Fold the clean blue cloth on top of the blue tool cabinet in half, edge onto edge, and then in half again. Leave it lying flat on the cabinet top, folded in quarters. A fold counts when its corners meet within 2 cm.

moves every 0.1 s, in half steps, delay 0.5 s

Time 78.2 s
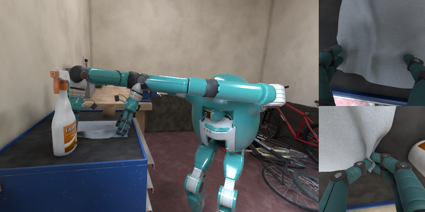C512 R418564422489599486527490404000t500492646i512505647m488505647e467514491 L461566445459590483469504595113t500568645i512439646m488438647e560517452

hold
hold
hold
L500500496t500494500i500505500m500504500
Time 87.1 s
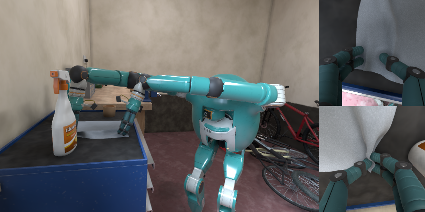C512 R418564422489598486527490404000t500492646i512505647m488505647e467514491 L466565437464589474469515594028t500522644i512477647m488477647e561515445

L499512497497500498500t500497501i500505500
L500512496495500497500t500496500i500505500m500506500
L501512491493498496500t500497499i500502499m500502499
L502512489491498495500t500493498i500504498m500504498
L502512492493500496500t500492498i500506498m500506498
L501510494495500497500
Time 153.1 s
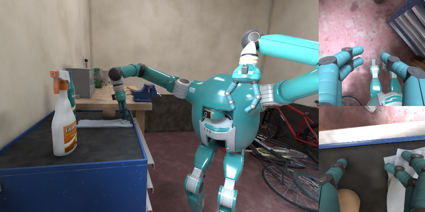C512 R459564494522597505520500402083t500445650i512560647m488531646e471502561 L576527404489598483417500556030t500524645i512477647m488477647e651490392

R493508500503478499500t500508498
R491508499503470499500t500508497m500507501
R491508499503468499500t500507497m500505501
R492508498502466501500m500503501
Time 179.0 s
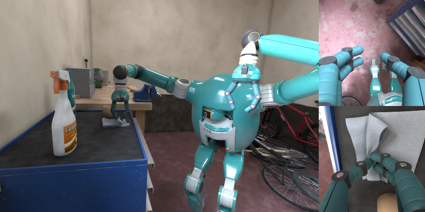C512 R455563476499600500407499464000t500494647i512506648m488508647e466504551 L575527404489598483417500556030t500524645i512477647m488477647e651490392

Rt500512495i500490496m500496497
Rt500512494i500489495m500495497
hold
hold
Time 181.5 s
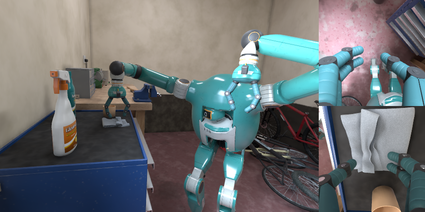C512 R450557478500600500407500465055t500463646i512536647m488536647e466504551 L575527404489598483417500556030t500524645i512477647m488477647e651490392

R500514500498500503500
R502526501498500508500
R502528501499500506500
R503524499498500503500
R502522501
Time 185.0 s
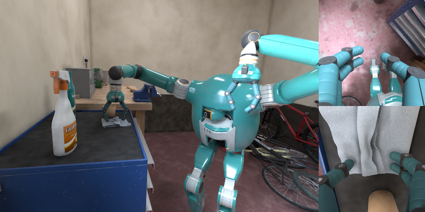C512 R448562478502600501407503464064t500459646i512539647m488541647e465505550 L575527404489598483417500556030t500524645i512477647m488477647e651490392

hold
hold
hold
hold
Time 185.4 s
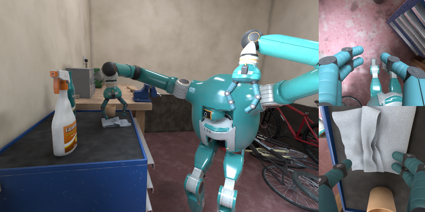C512 R448558476511599504407512465075t500453646i512545647m488546647e464506545 L575527404489598483417500556030t500524645i512477647m488477647e651490392

R499500502
hold
R499500502
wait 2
R501502498
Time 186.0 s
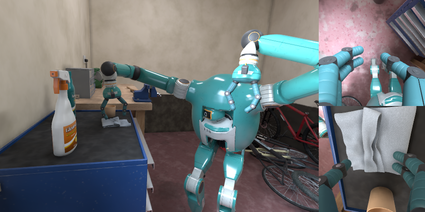C512 R448558476512599504407513465075t500453646i512546647m488546647e464506545 L575527404489598483417500556030t500524645i512477647m488477647e651490392

R508510498
R516518496
R523514500
R526506506
R529502510
R529500510500500500500
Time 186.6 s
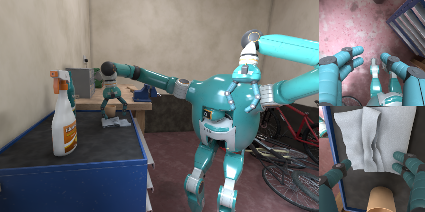C512 R449559476512599504407513465075t500453646i512546647m488546647e464506545 L575527404489598483417500556030t500524645i512477647m488477647e651490392

R529500510
R529500510
R529500510
R527500509
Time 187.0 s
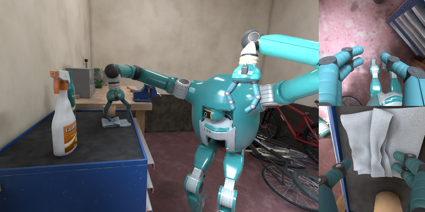C512 R454561477512599504407512465075t500453646i512546647m488546647e464505548 L575527404489598483417500556030t500524645i512477647m488477647e651490392

R527500509
R529500510
R529500510
R529500510
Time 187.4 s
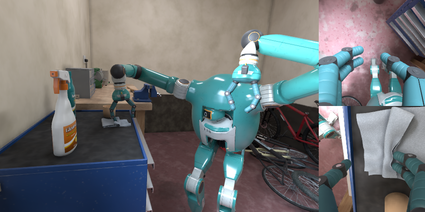C512 R461561479511599504407512465075t500453646i512546647m488546647e466504551 L575527404489598483417500556030t500524645i512477647m488477647e651490392

R529500510
R526500511
R526498511
R527496509
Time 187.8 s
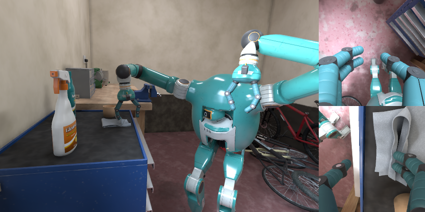C512 R467561482511599504407512465075t500453646i512546647m488546647e467503554 L575527404489598483417500556030t500524645i512477647m488477647e651490392

R524484507
R516470508
R510458506501500503500
R507450509
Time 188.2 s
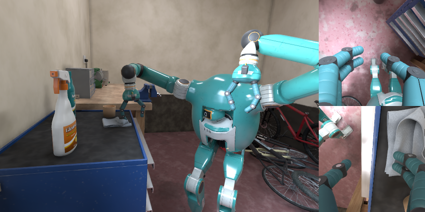C512 R473561484512599504407512465075t500453646i512546647m488546647e469502556 L575527404489598483417500556030t500524645i512477647m488477647e651490392

R504440512499500506500e504502509
R503432518497500510500
R503428523497500510500
R501432522497500510500
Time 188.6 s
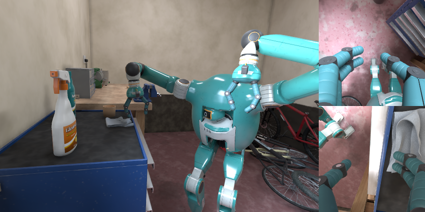C512 R477554486510599504407511465075t500453646i512546647m488546647e470501558 L575527404489598483417500556030t500524645i512477647m488477647e651490392

R501448517498500508500
R501464510499500506500
R501482505
R501494503
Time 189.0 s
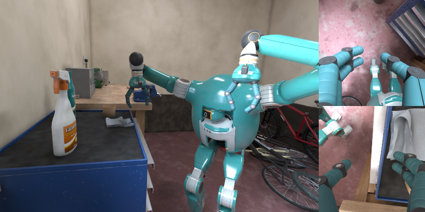C512 R477541489505600502407505465075t500453646i512546647m488546647e471501561 L575527404489598483417500556030t500524645i512477647m488477647e651490392

hold
hold
hold
hold
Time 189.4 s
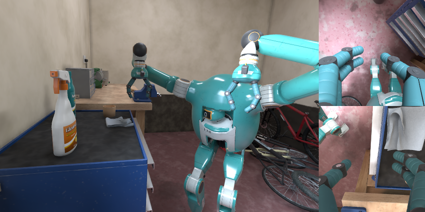C512 R477533492500600500406500465075t500453646i512546647m488546647e472500562 L575527404489598483417500556030t500524645i512477647m488477647e651490392

R501500498
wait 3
R488510497t500505500i500495500m500495500
R474520496499500502500
R457532498498500503500t500505500i500495500m500495500
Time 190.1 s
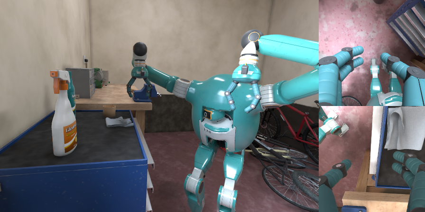C512 R478532492500600500406500465075t500453646i512546647m488546647e472500561 L575527404489598483417500556030t500524645i512477647m488477647e651490392

R445542495498500503500t500504500i500495500m500495500
R436548494499500506500t500505500
R432552492499500506500t500502500
R436550494497500505500t500505500i500496500m500496500
R445548495497500505500t500499500i500499500m500499500
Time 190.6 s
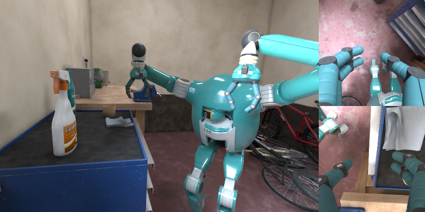C512 R474535491499600500406500465068t500457646i512542647m488542647e473500563 L575527404489598483417500556030t500524645i512477647m488477647e651490392

R462546498t500499500
R479544499498500503500i500501500m500501500
R491538499
R498528499
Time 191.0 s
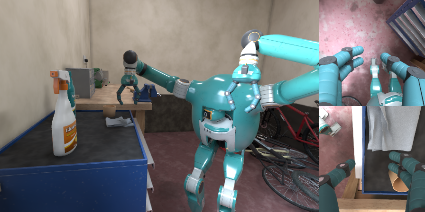C512 R460546490497600499407496465060t500461646i512538647m488538647e473500563 L575527404489598483417500556030t500524645i512477647m488477647e651490392

R501516498
hold
hold
hold
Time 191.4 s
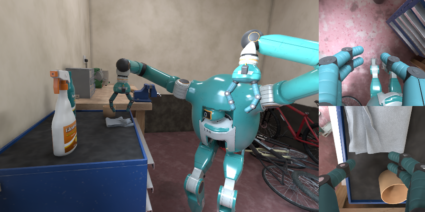C512 R452557489494600498407494465059t500461646i512537647m488537647e473500563 L575527404489598483417500556030t500524645i512477647m488477647e651490392

R498510499
R498522499
R498524499
R498522499
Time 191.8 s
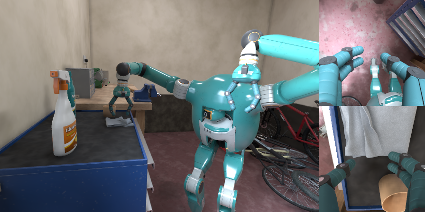C512 R453559489494600498407493465059t500461646i512538647m488537647e473500563 L575527404489598483417500556030t500524645i512477647m488477647e651490392

R498520499
R500516500
hold
R500508500
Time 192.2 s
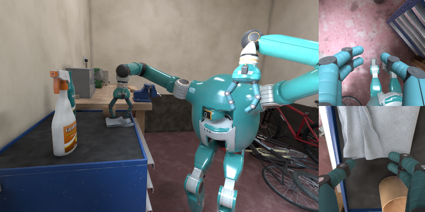C512 R452562489494600498407493465059t500461646i512538647m488537647e473500563 L575527404489598483417500556030t500524645i512477647m488477647e651490392

hold
hold
Ri500515500m500515500
hold
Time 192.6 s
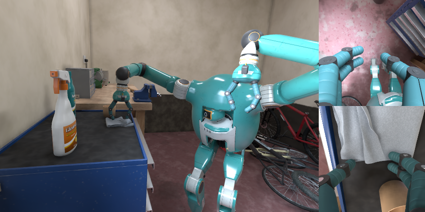C512 R452565489494600497407493465059t500462645i512538647m488537647e473500563 L576527404489598483417500556030t500524645i512477647m488477647e651490392

hold
hold
hold
hold
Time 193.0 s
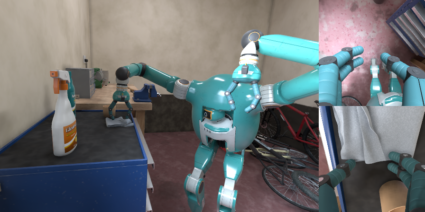C512 R452565489494600498407494464066t500461645i512544647m488545647e472501563 L576527404489598483417500556030t500524645i512477647m488477647e651490392

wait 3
R500498500
R500486500e499504502
R500476500e499504502
R500470500e501502503
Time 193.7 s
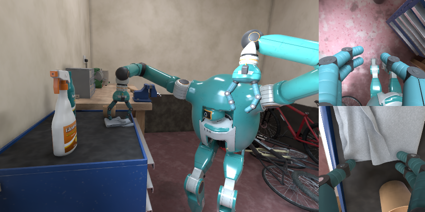C512 R452565489495600498407494464073t500462645i512552647m488552647e472501563 L576527404489598483417500556030t500524645i512477647m488477647e651490392

R500474500
R500478500
R500488500
hold
hold
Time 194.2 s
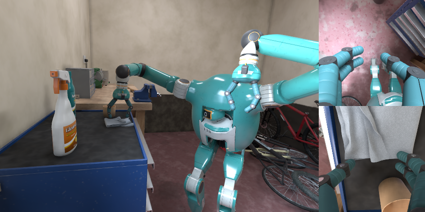C512 R452560489494600497407493465074t500461646i512552647m488552647e472501563 L575527404489598483417500556030t500524645i512477647m488477647e651490392

R498500496t500504500i500496500m500496500
R494502494501498498500t500512500i500488500m500488500
R492502493t500512500i500488500
R493502491501498498500t500512500i500488500m500488500
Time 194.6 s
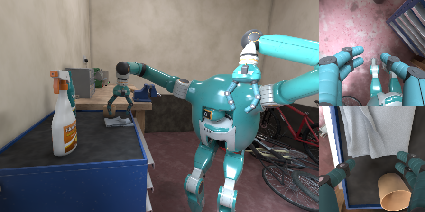C512 R452558489494600497407493465074t500461646i512552647m488552647e472501563 L575527404489598483417500556030t500524645i512477647m488477647e651490392

R493502491501498498500t500512500i500488500m500488500
R492502493501498498500t500513500i500488500m500488500
R494500494501498498500t500506500i500488500m500488500
R495500492501498498500t500506500i500488500m500488500
R493502491501498498500i500488500m500487500
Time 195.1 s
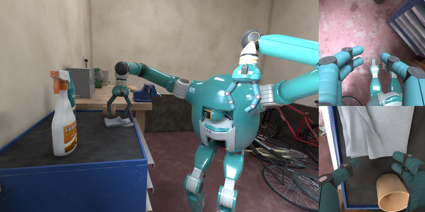C512 R451558487495600498407495463050t500473646i512540647m488540647e471502561 L575527404489598483417500556030t500524645i512477647m488477647e651490392

R492502493i500488500m500487500
R492502493501498498500t500503499i500498499m500498499
R495502492t500509497i500495498m500495498
R495502492501498498500t500501500i500497500m500498500
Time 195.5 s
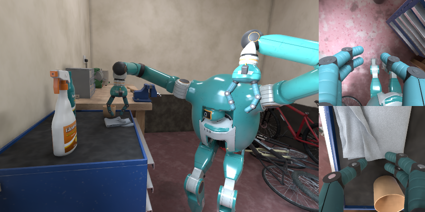C512 R450558486496600499407496462027t500484646i512528647m488528647e470502559 L575527404489598483417500556030t500524645i512477647m488477647e651490392

R492500493t500503498i500495499m500494499
R492500493499498497500t500506497i500492498m500492498
R492502493t500497500i500501500m500501500
R494502494501498498500t500499500i500500501m500501500
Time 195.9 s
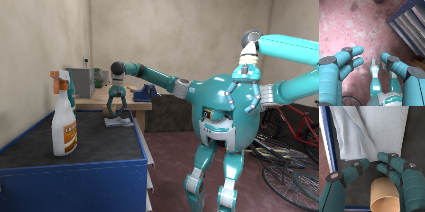C512 R448558484498600499408497461012t500488645i512518646m488517646e469503557 L575527404489598483417500556030t500524645i512477647m488477647e651490392

R495502492t500493503i500501502m500502502
R493500491501498498500
R492502493
hold
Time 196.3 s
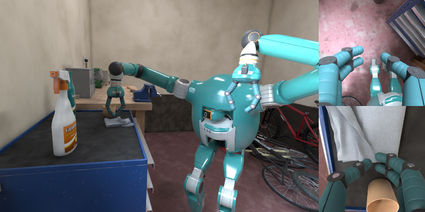C512 R447559483499600499408499460000t500494643i512511645m488510645e468503555 L575527404489598483417500556030t500524645i512477647m488477647e651490392

hold
hold
R498508499
R495516497499500502500
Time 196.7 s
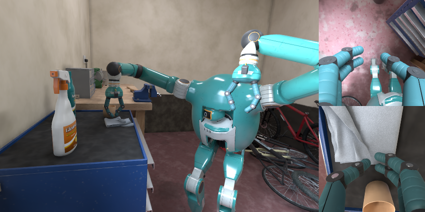C512 R446559481500600500409500459008t500488645i512513647m488513647e467504553 L575527404489598483417500556030t500524645i512477647m488477647e651490392

R494520499
R498518499
R500516500
R500514500
hold
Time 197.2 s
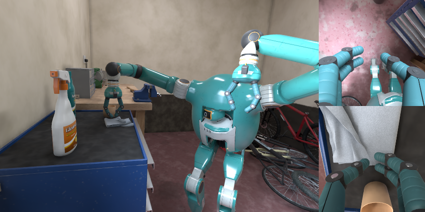C512 R445561481500600500409500458008t500487646i512512647m488513647e466504552 L575527404489598483417500556030t500524645i512477647m488477647e651490392

R499506502
hold
hold
Rt500491500
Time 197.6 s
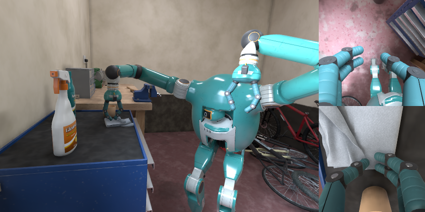C512 R444564481500600500409500458008t500487646i512512647m488512647e466504552 L575527404489598483417500556030t500524645i512477647m488477647e651490392

Rt500487501
R500504500t500486501
Rt500484501
Rt500484501m500501500
Rt500484500
Rt500487500
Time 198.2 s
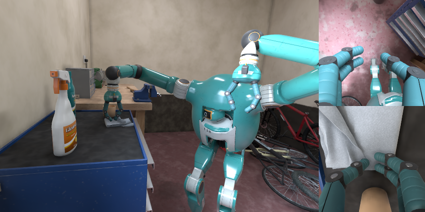C512 R444564481499600500409499458010t500484645i512512647m488512646e466504552 L576527404489598483417500556030t500524645i512477647m488477647e651490392

hold
hold
hold
hold
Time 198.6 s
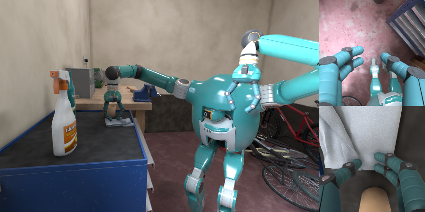C512 R444564480499600500409499458025t500469646i512512647m488510646e466504552 L576527404489598483417500556030t500524645i512477647m488477647e651490392

hold
R500506500502500497500
R498506499504500493500
R494506499504500493500
